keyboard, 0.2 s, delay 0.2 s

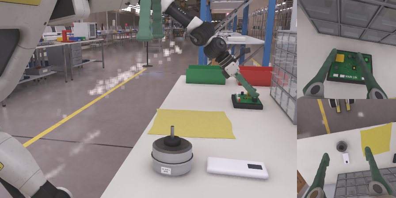R 8 19 629, 0 100 0, 23 0 97, 124. L 443 277 1100, 65 74 -16, -23 0 -97, 68. Camera 1122, 0 27 96, 100 1 0

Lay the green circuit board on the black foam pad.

L> z11
